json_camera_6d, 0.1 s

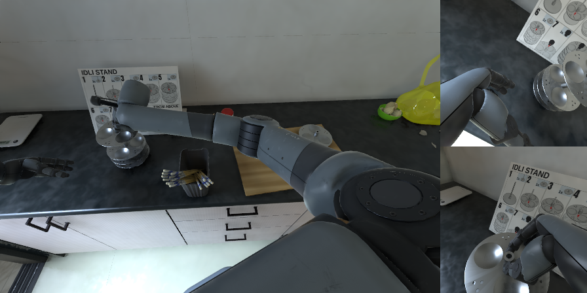R -373 -74 665, -45 72 53, -36 -69 63, 4, tips 17 30 123, 24 57 125, 6 45 64, -14 43 56. L -499 75 591, 81 25 54, 52 14 -84, 96, tips 17 13 122, 29 -106 123, 6 -107 125, -18 -107 121. Camera 653, 0 -64 -77
{"right": {"position": [-0.373, -0.074, 0.665], "rotation": [-0.817, -0.097, -0.569, -0.357, -0.690, 0.630], "gripper": 0.004, "thumb": [0.017, 0.030, 0.123], "index": [0.024, 0.057, 0.125], "middle": [0.006, 0.045, 0.064], "ring": [-0.014, 0.043, 0.056]}, "left": {"position": [-0.499, 0.075, 0.591], "rotation": [0.281, -0.960, 0.018, 0.522, 0.137, -0.842], "gripper": 0.096, "thumb": [0.017, 0.013, 0.122], "index": [0.029, -0.106, 0.123], "middle": [0.006, -0.107, 0.125], "ring": [-0.018, -0.107, 0.121]}}

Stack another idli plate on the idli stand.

{"right": {"position": [-0.373, -0.069, 0.669], "rotation": [-0.815, -0.091, -0.573, -0.365, -0.687, 0.628], "gripper": 0.000, "thumb": [0.020, 0.040, 0.120], "index": [0.023, 0.046, 0.121], "middle": [0.006, 0.045, 0.064], "ring": [-0.013, 0.043, 0.056]}, "left": {"position": [-0.499, 0.075, 0.591], "rotation": [0.281, -0.960, 0.018, 0.522, 0.137, -0.842], "gripper": 0.096, "thumb": [0.017, 0.013, 0.122], "index": [0.029, -0.106, 0.123], "middle": [0.006, -0.107, 0.125], "ring": [-0.018, -0.107, 0.121]}}
